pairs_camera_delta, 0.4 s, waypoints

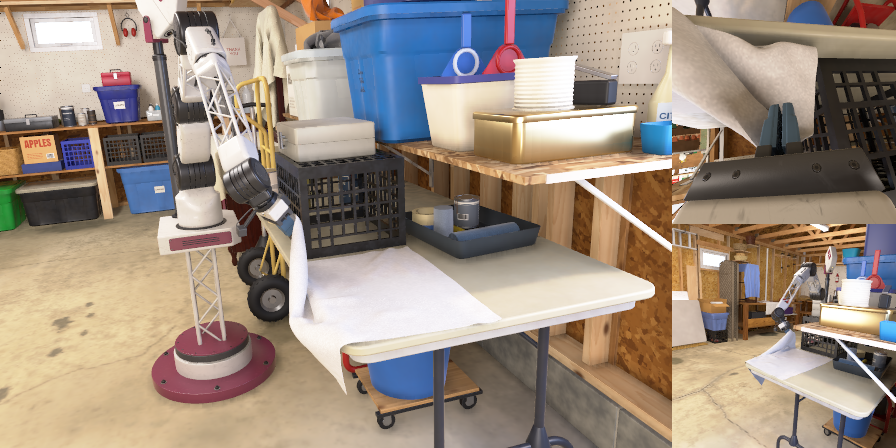R -128 12 1461, 54 65 53, -56 -20 80, 3. Camera 1270, -6 -96 -27

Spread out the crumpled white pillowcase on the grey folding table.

position x=+76 y=-7 z=+6 rotation rx=-5.1 ry=-13.9 rz=+0.1 grip=+1
